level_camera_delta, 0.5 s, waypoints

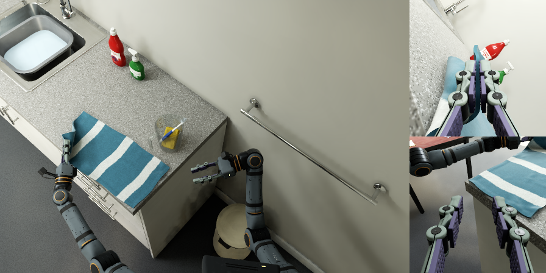R 35 1371 640, -95 24 -21, -20 8 98, 36. L -510 1436 800, -7 -16 98, 51 -85 -10, 2. Camera 1505, 4 86 51, 100 -5 0

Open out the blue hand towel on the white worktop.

R500500500500500500499 L635456496521536570498
